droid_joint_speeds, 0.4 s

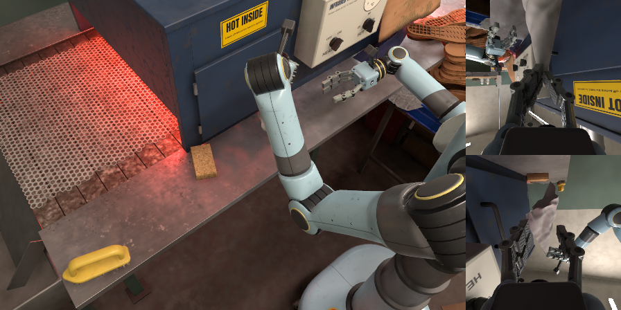R joints 14 12 89 89 -81 105, 494 -99 153, 20 96 -18, -98 21 2, 44. L joints 34 -1 118 44 -107 147, 523 82 323, 43 -68 -60, 87 49 7, 1. Torso joints 439. Camera 38 615 934, 47 -36 -81, -61 -79 0

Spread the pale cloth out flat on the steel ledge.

[-0.03, -0.04, -0.05, 0.07, 0.03, -0.13, 0.55, 0.00, -0.02, -0.01, -0.02, 0.01, -0.56, 1.00, 0.000]
